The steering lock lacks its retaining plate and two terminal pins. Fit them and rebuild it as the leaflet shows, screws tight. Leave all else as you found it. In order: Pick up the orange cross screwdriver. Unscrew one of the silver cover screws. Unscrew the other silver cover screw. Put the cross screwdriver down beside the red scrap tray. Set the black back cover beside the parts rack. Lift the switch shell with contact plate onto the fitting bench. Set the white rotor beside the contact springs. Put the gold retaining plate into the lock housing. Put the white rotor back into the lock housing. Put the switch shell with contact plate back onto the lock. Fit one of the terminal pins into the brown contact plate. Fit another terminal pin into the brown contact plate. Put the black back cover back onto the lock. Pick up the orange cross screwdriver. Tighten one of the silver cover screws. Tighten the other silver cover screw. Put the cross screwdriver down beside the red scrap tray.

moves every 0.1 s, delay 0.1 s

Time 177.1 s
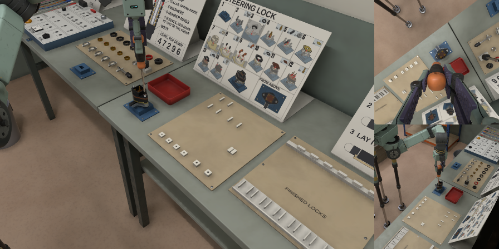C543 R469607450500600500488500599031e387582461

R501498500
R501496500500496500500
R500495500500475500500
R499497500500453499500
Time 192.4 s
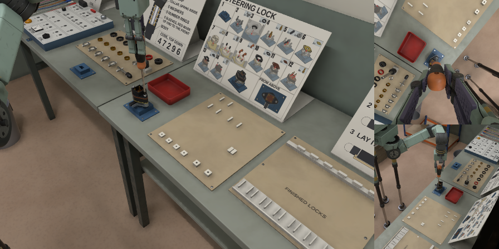C543 R470607450500600500467500406031e387581460

R500501500500558500500e499498499
R500501500500559500500e499498499
R500501500500558500500e500500500
R500501500500558500500e500501500
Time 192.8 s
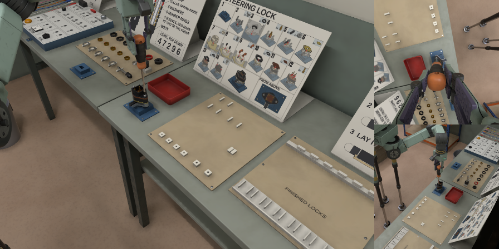C543 R470607450500600500406500465031e387580460

R500501500500560500500e501503501
R500501500500558500500e499500500
R500501500500558500500e500502501
R500501500500559500500e499501501
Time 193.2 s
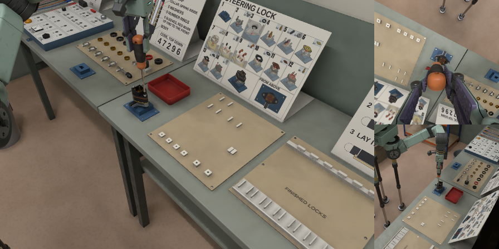C543 R470608450500600500413500549031e387581460

R500501501500559500500
R500501501500554500500e506514506
R500498500500534500500
R500496500500509500500
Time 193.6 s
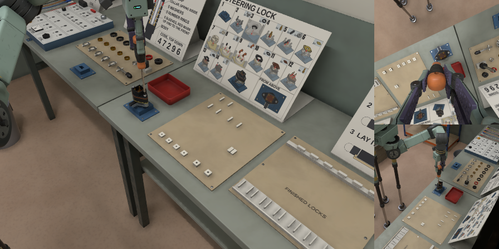C543 R469608450500600500479500598031e388584462

R500495500500477500500
R500497500500454500500
R500499500500443500500
R500500499500442500500
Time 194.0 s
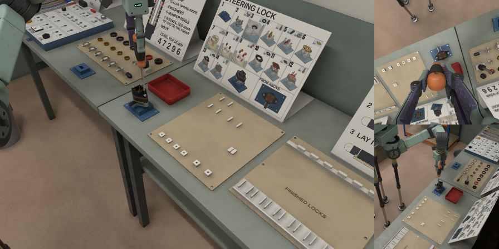C543 R469606450500600500456500590031e387581460

R500499500500442499500
R500499500500442499500e492482490
R500500500500441500500e497492495
R501500500500442500500e501500500
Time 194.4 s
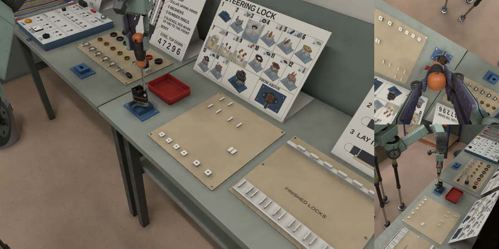C543 R469606450500600500403500524031e383572456

R501500500500441500500e501500500
R500499500500441500500e501500500
R500500500500440500500e500499499
R500500500500442500500e499497498
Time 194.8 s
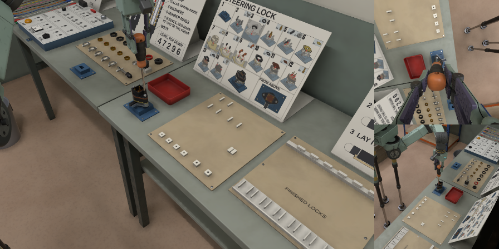C543 R470606450500600500419500441031e384572456

R500500500500442500500e500500500
R500499500500440500500e501503502
R500500500500441500500e500501501
R500500501500441500500e500500500
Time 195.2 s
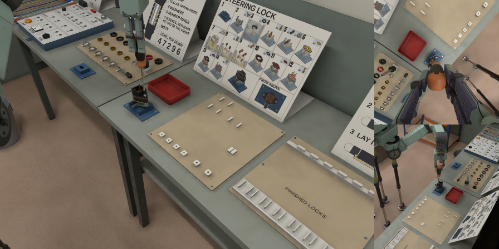C543 R470606450500600500492500400031e384572456

R500500500500440500500e499499499
R500500500500441500500e499498498
R500500500500442500500e500500500
R500499500500442500500e499499500
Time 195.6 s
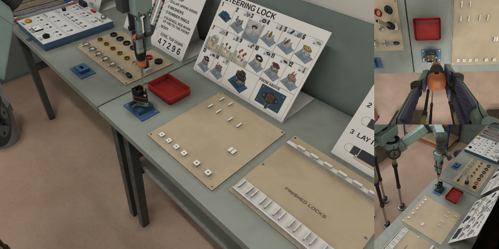C543 R470606450500600500572500431031e384572455

R500500500500441500500e500501501
R499500500500444500500e499497498
R500500500500464500500
hold
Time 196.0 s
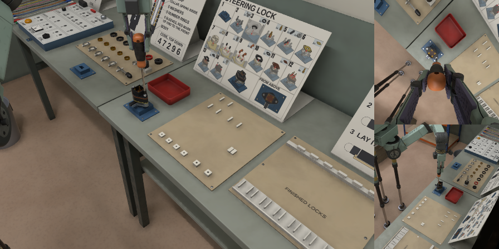C543 R470607450500600500600500508031e383571455

hold
hold
R499499501500500500500
R499500501
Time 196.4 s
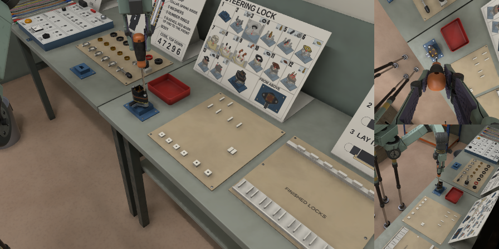C543 R470606450500600500598500519031e383570454

R500503500
R500505500500504500500
R500504500500524500500
R500502500500546500500
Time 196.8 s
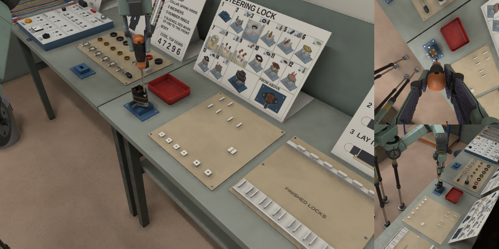C543 R470608450500600500599500513031e383571455

R501501500500557500500
R501501500500559500500
R501501499500558500500e506514507
R500501499500558500500e503506503
